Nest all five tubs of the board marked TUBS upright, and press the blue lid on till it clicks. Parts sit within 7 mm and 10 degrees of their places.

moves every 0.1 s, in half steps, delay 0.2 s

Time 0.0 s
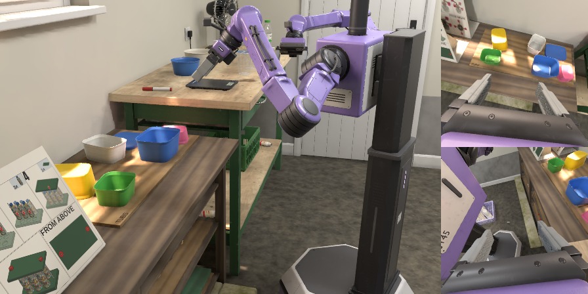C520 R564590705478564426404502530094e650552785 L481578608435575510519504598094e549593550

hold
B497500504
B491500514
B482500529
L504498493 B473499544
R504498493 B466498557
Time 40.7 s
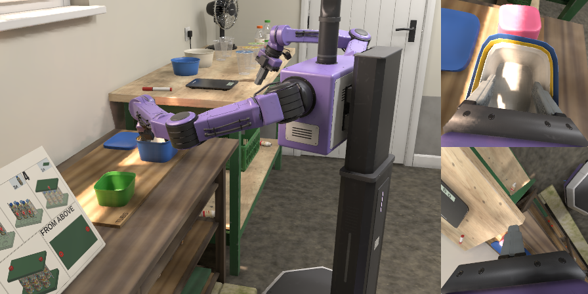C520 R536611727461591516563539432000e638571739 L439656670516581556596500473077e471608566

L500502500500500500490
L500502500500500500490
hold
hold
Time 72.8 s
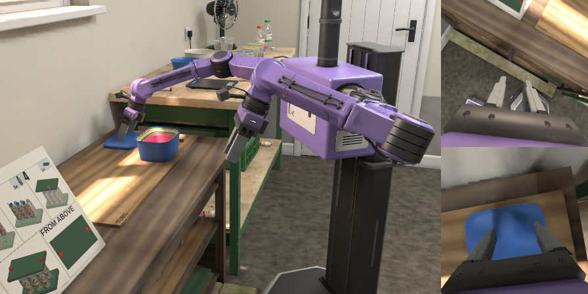C520 R398662714461591510525500597079e500588713 L502611522458591497493500600037e591583476

hold
R500510500
hold
R500510497
R498508486
R496506473
R494506456
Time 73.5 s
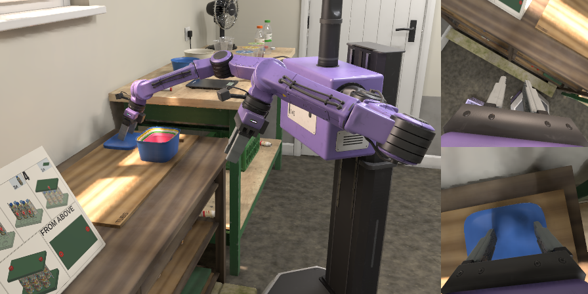C520 R398662714460591510525500597079e500589712 L503611522458591497493500600037e591583476

R494506448 L499500499
R493506440
R492506439
R492506436
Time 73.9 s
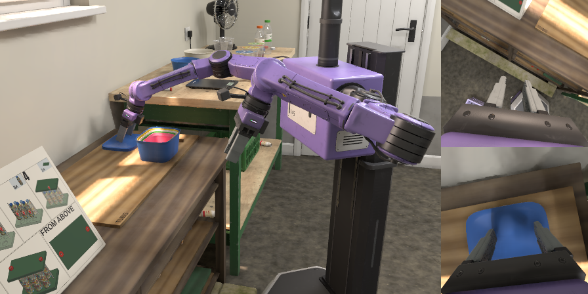C520 R397662707460591510525500597079e499588711 L503611522458591497493500600037e591583476

R492506436
R492506436e486504477
R492506436
R492506439
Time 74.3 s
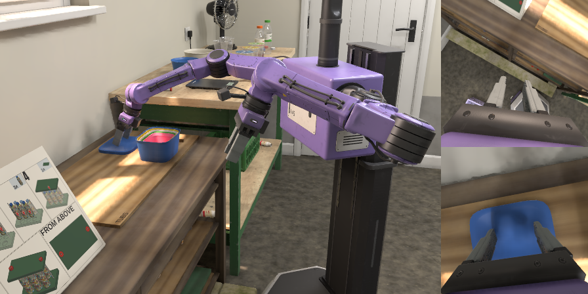C520 R396662696460591510525500597079e496587706 L503611522458591497493500600037e591583476

R493506438 L499502501
R493506438
R492506436
R492506436
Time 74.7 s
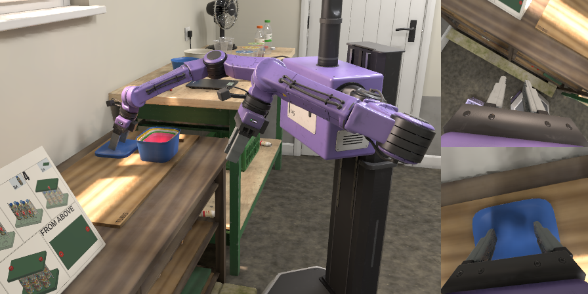C520 R395662685460591510525500597079e493587702 L503611522458591497492500600037e591583476

R490506438 L497500500
R490506435 L499500499
R490506435
R490506435
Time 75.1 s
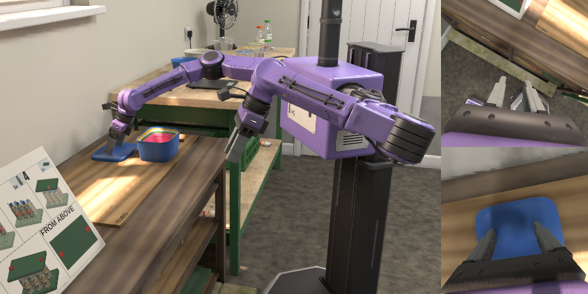C520 R393662673461591510525500597079e490586695 L503611522458591497493500600037e591583476

R490506438
R490506440e487512457
R492506445e491514462
R493506449
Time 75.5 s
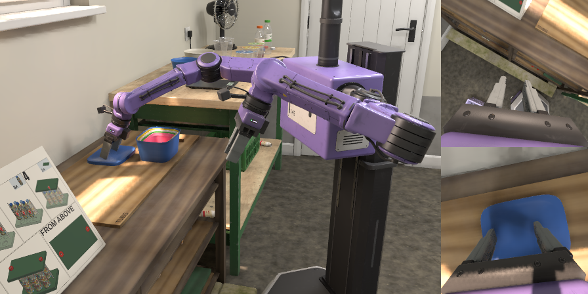C520 R392662662461591510525500597079e487587687 L503611522458591497493500600037e591583476

R494506453
R495506466 L496500501
hold
R496506496 L497500500
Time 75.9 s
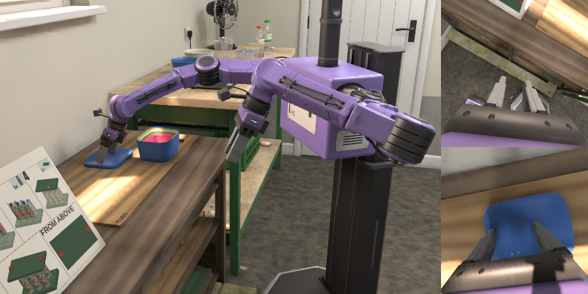C520 R391662652461591510525500597079e485588680 L503611522458591497493500600037e591583476

L500500500
hold
R499502501 L497502500
R497484503
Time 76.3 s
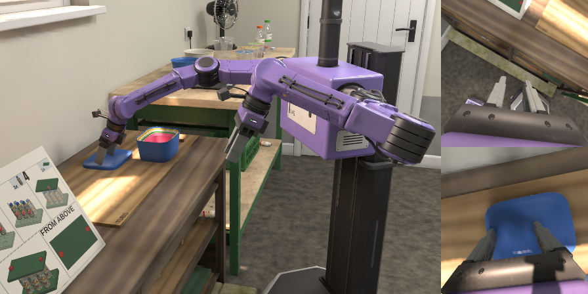C520 R390662650461591510525500597079e485589678 L503611522458591497493500600037e591583476

R497464508
R492452524
R493458539
R490480554500498500500
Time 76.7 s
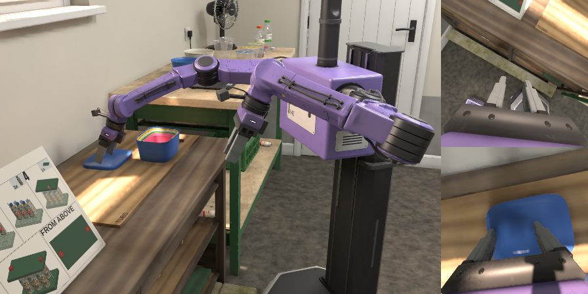C520 R390660650461591510525500597079e485587679 L502611522458591497492500600037e591583476

R490506556
R490530548500498500500
R494542531
R498532516
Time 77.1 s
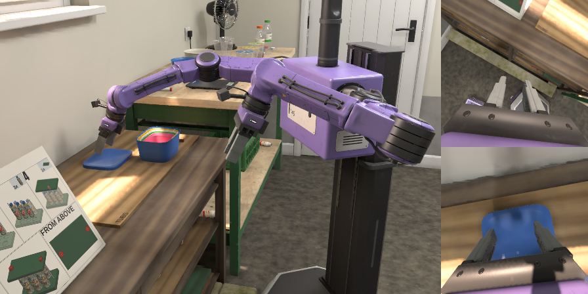C520 R389655659461591510524500597079e486585683 L502611522458591497493500600037e591583476

hold
hold
R500500500
hold
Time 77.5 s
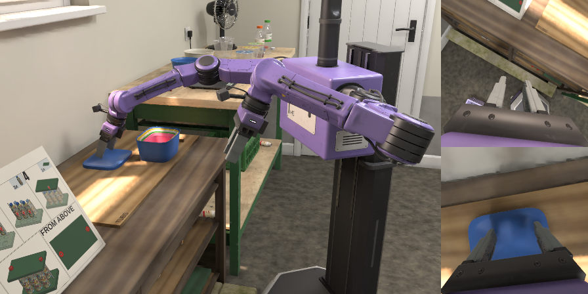C520 R388661663461591509523500597079e486588684 L502611522458591497493500600037e591583476

R500502500
R500510500
R500518500
hold
hold
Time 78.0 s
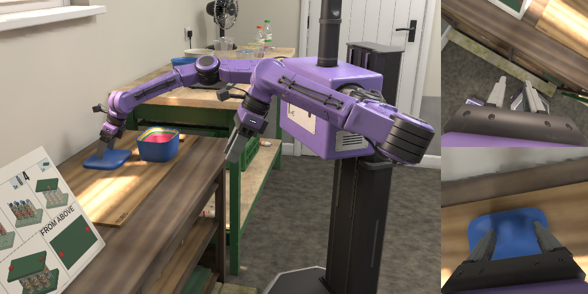C520 R388662663460591509523500597079e486589684 L502611522458591497493500600037e591583476

R499510499
hold
hold
R499508487
R499506476
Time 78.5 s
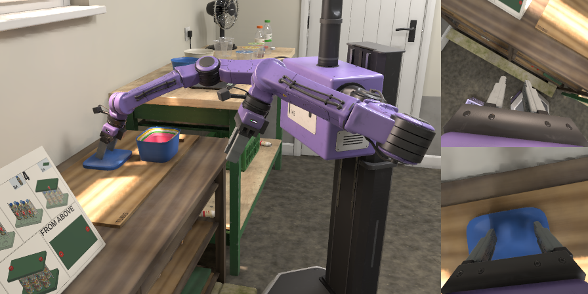C520 R388662663460591510523500597079e486589683 L503611522458591497493500600037e591583476

R498506460e493508479
R500506450e494510470 L499500499
R500506442e492514463
R500506436
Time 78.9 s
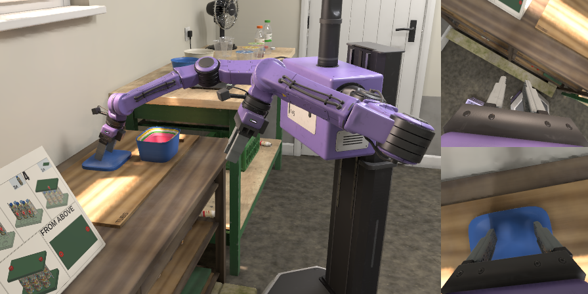C520 R388662659460591509523500597079e486589681 L503611522458591497493500600037e591583476

R500506436
R502506435
R504506438500502500500 L497502500
R507506438
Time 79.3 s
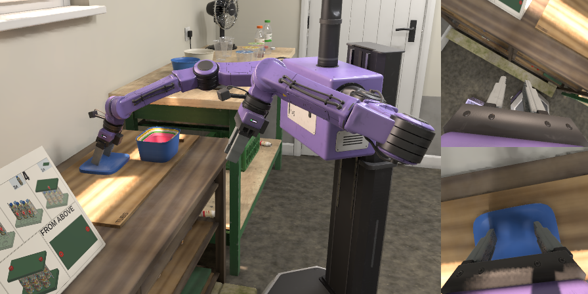C520 R388662648460591510524500597079e485591674 L503611522458591497493500600037e591583476

R510506438
R513506438
R516506438
R519506438
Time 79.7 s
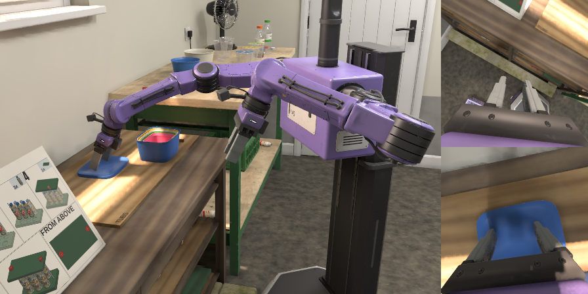C520 R389662636460591510524500597079e484591667 L502611522458591497493500600037e591583476

R523506440
R527506441
R530506444
R531506446e500496489
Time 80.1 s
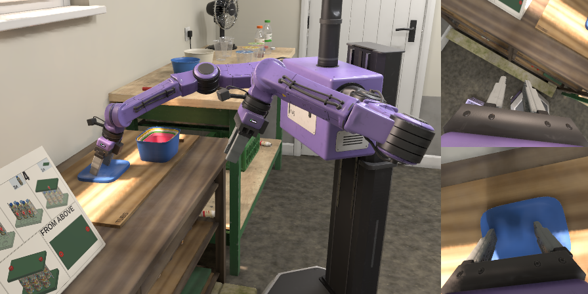C520 R393662625460591510524500597079e484591661 L503611522458591497493500600037e591583476

R537506449
R538506450
R542506452
R542506452
